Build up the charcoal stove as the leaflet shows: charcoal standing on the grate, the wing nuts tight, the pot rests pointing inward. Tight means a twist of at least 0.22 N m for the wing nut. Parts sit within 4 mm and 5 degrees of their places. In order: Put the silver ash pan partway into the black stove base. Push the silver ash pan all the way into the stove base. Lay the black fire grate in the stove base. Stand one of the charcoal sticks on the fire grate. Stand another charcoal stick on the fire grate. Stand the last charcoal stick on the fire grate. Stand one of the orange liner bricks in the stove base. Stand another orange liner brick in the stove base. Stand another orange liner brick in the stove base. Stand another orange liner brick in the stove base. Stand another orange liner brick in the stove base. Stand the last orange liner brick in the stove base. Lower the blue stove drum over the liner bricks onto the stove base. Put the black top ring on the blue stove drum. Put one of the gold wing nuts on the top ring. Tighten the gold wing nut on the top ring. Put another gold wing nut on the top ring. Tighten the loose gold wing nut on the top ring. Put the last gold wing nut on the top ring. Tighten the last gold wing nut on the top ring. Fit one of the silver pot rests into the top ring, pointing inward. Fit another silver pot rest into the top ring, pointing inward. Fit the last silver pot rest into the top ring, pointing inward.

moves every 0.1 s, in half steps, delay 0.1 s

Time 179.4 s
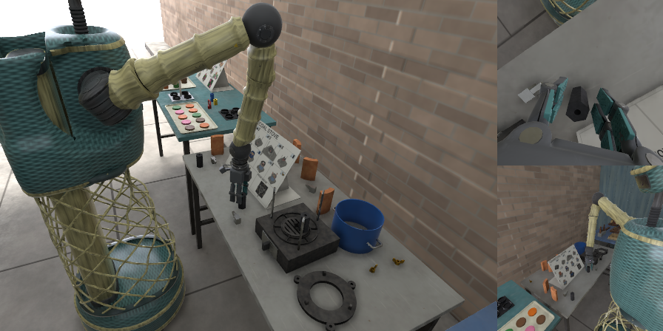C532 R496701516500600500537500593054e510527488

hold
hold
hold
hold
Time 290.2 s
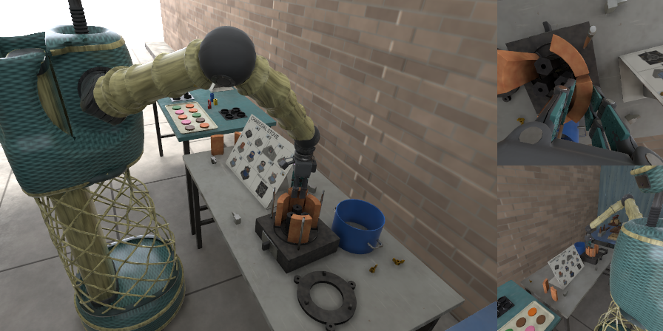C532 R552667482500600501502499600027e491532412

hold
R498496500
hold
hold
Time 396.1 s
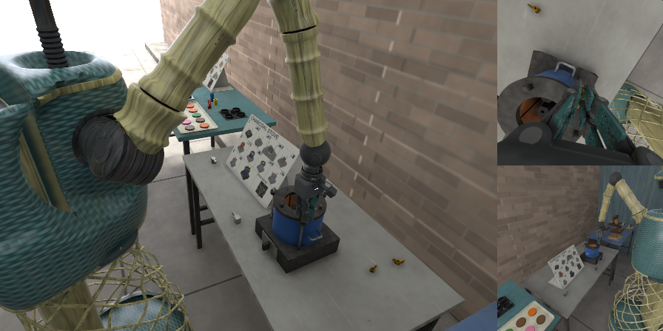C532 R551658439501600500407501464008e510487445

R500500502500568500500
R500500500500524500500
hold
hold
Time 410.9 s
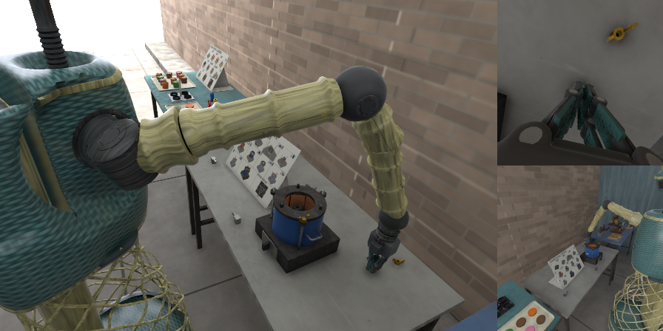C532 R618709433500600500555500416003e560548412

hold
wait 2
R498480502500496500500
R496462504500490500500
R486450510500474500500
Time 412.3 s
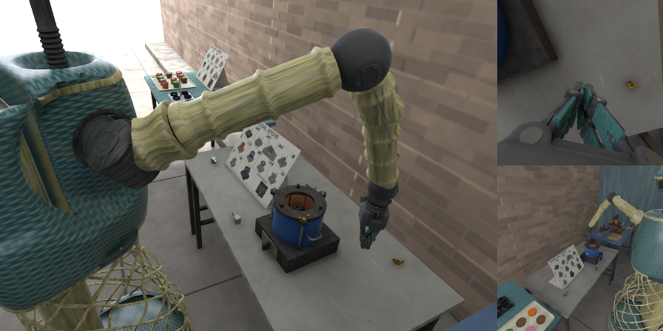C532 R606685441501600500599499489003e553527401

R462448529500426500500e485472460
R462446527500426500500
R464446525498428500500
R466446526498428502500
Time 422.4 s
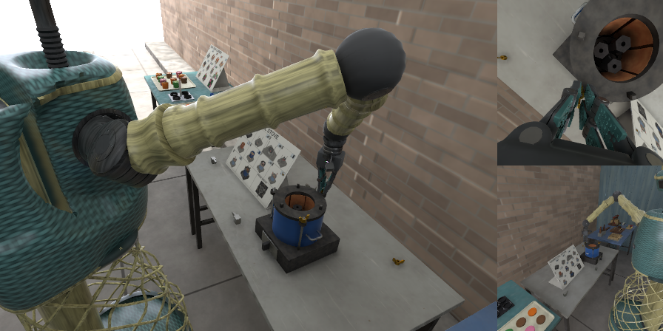C532 R575657478500600500415500553010e552526385

hold
R498498500500514500500
R498500500500554500500
R498500502500590500500e486468532
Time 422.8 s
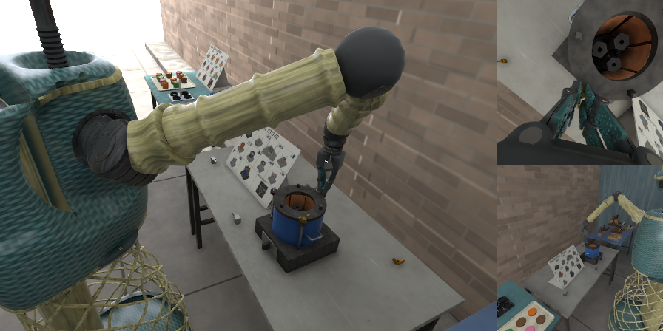C532 R575657477500600501421500561010e551526385

R498498502500606500497
R498498500500612500509
R498498500500612500500e477456550
R498498500500612500500
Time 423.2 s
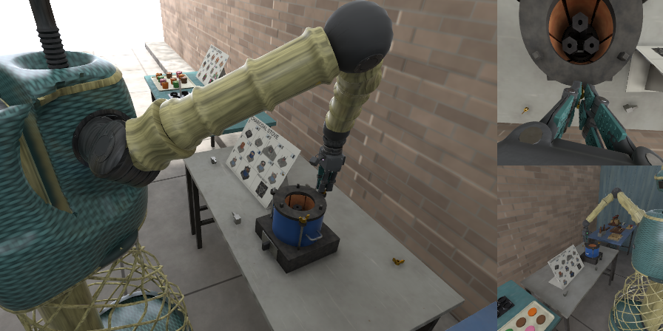C532 R574657478501600500500500600009e546515396

R500498502500614500500
R500498502500618500500
R500498502500618500500
R498498500500618500500
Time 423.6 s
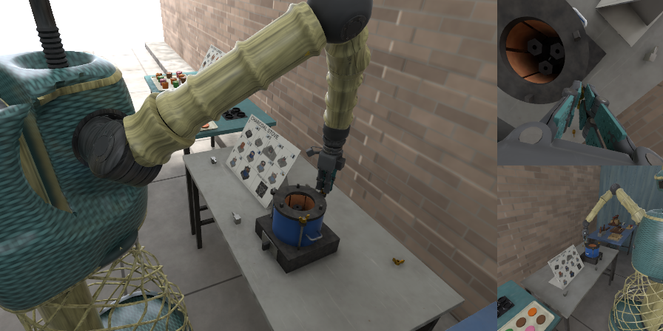C532 R574657478500600500577499564009e539505411

R500498500500618500500
R500500500500616500500
R498500500500618500500
R498500500500618500500e463482569
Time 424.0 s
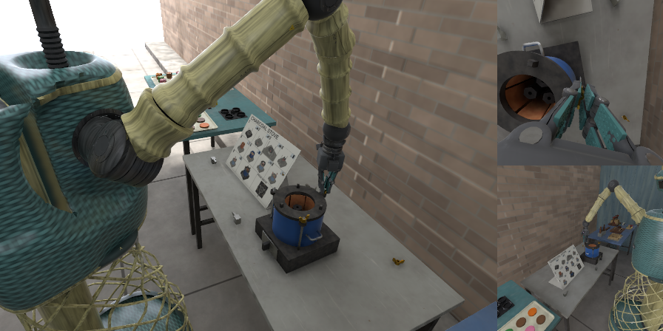C532 R575657478500600501600500490009e533500424

R498500500500616500500
R498498500500618502500
R498498502500618502500
R498498504500616500500
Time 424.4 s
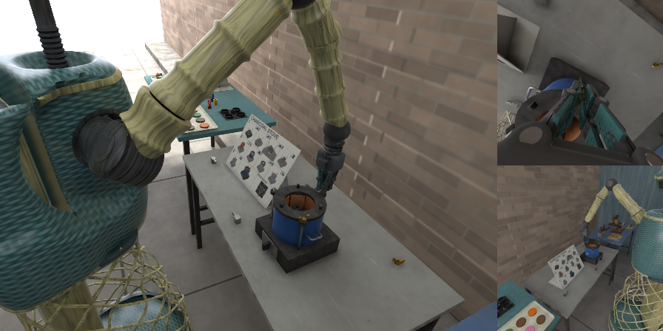C532 R575657478500600501554501416009e525497439

R498500502500616500500
R498500502500618500500
R498500500500616500500
R498500500500616500500
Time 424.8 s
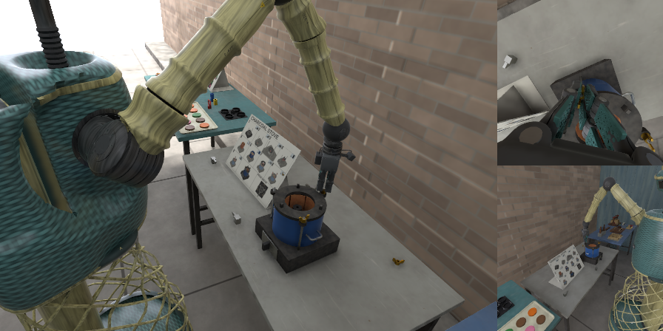C532 R574657478501600501468501405009e516497454

R500500500500616500500
R500500500500618500500
R500500500500618500500
R500500500500614500500
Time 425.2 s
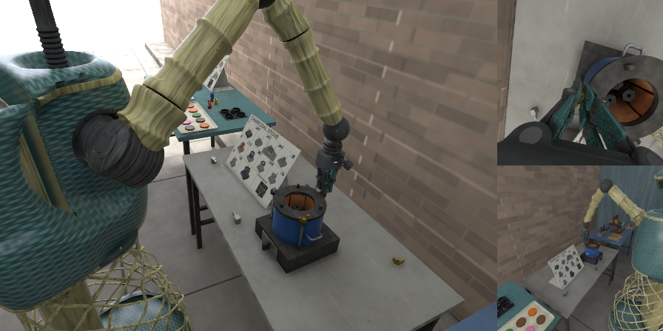C532 R575657478500600500403500476009e504502475

R500498500500578500500
R498500500500530500500
hold
R498500500
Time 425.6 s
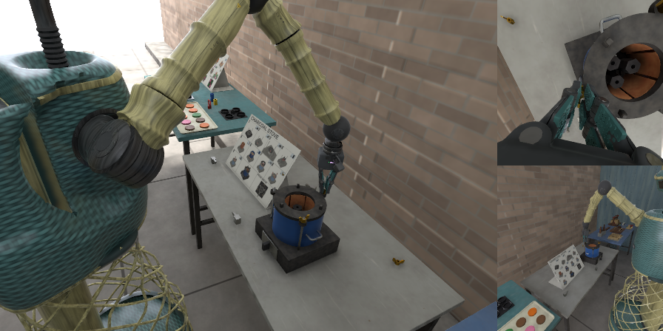C532 R574657478500600500401500511009e500505481

R498498502500496500539
R500498502500458500500
R500500498500412500500
R500500496500390500500
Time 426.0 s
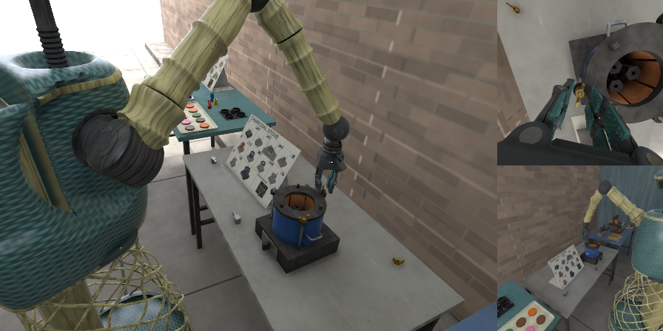C532 R574657478500600500402500478049e504502475

R500500498500382500500
R500498502500382500500
R498498502500382500500
R500498500500384500500
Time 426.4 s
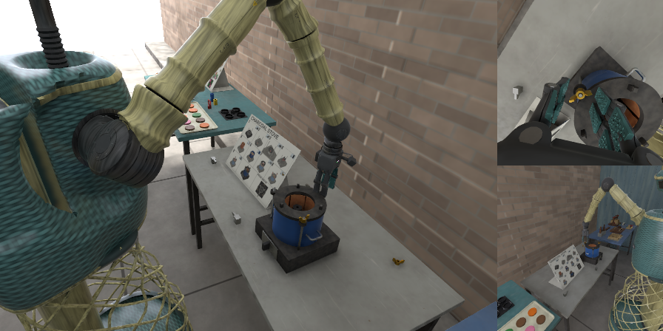C532 R574657478500600500456500410048e513498459

R500500498500384500500
R500498500500382500500
R498498500500384500500
R498500500500384500500
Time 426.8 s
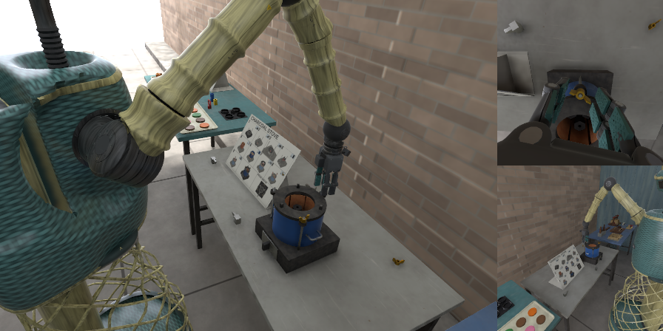C532 R575657478500600500543500410048e522497444

R500500500500382500500
R500500502500382500500e541512423
R500500502500384500500
R498500500500382500500
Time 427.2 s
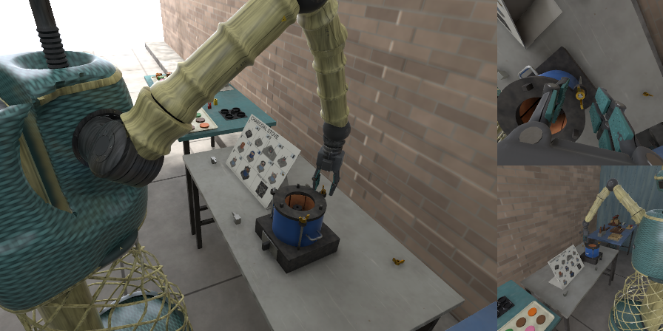C532 R575657478500600500597500478048e531499428

R498498500500384498500
R498498500500384498500
R498500500500384500500
R500500500500384500500
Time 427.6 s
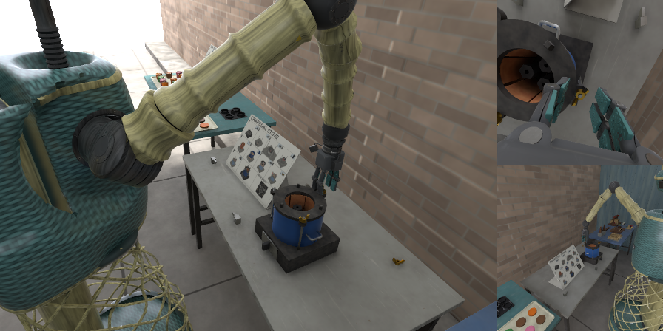C532 R574657478501600500585499553048e536503416

R500500500500384500500
R500500502500384500500
R498500502500388500500e533550432
R498500500500388500500
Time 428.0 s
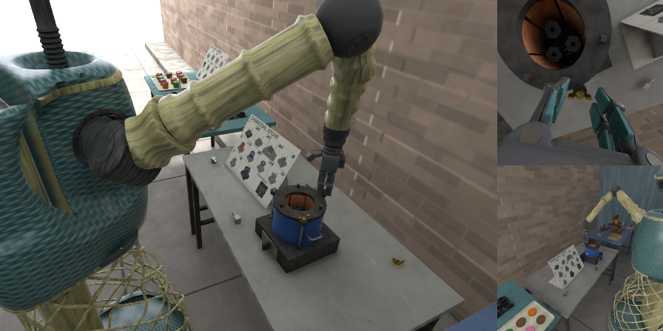C532 R574657478501600500503500600048e546515397

R498500498500388500500
R498500500500390500500
R498500502500392500500e519542460
R500500502500412500461
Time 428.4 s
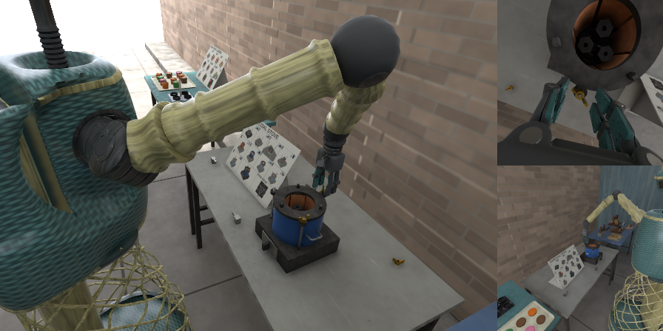C532 R574657478500600500427500569048e551524386

R500500500500456500500
hold
hold
R498498502500500500500
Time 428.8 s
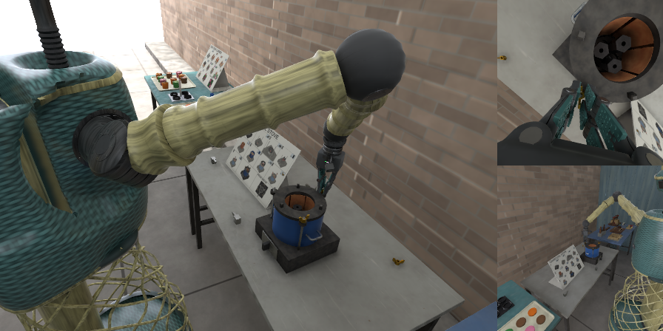C532 R575658478500600500415500553008e552526385

hold
R498498502500522500500
R498498502500564500500e492480518
R498498502500594500500
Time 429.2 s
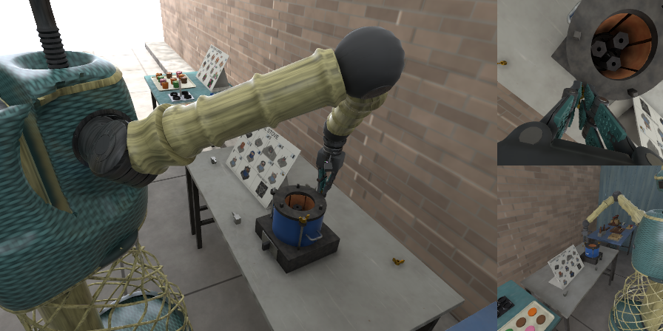C532 R575657478500600500423500563009e551526386

R498498502500606500500e483462538
R498498502500608500500
R498498502500610500500
R498498502500612500500e475458554
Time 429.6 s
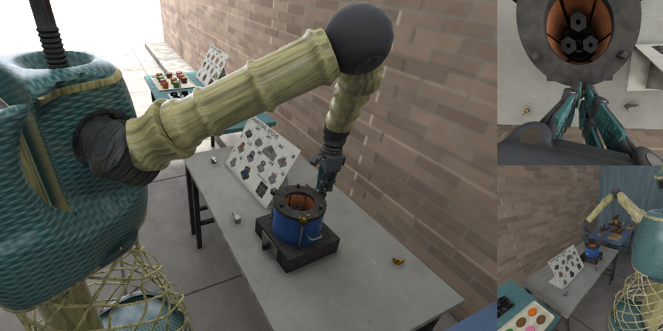C532 R575658478500600500503500600009e546515397

R498498500500614500500
R498498498500618500500
R500498500500618500500
R500498502500616500500
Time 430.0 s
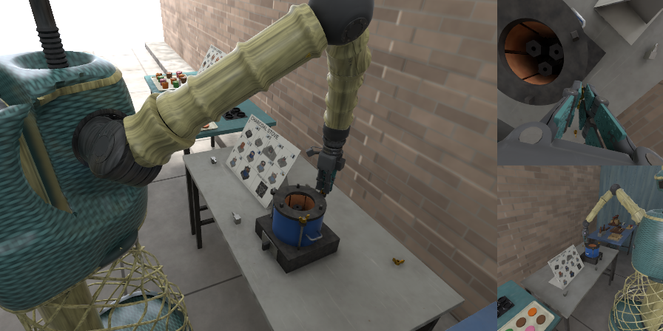C532 R574658478500600500572500570009e542508407

R500498500500616500500
R500498500500618500500
R498500500500618500500
R498500500500616500500
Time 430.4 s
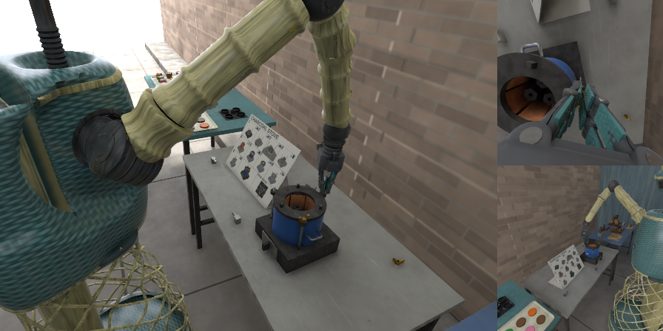C532 R575657478500600501599500488009e533500423

R498500500500616500500
R498500500500618502500
R498500500500618502500
R498500502500618500500e463498567
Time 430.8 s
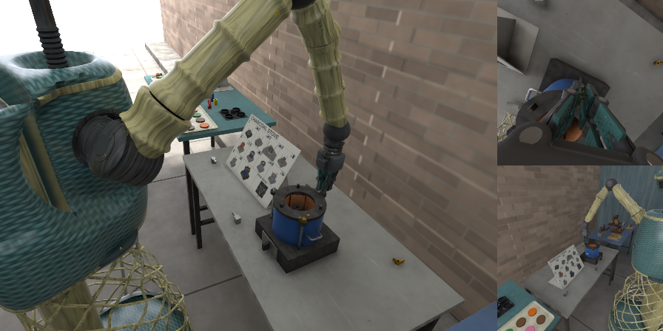C532 R575658478500600501553501415008e525497439

R498500504500616500500
R498500502500616500500
R498500502500618500500
R498498502500618500500
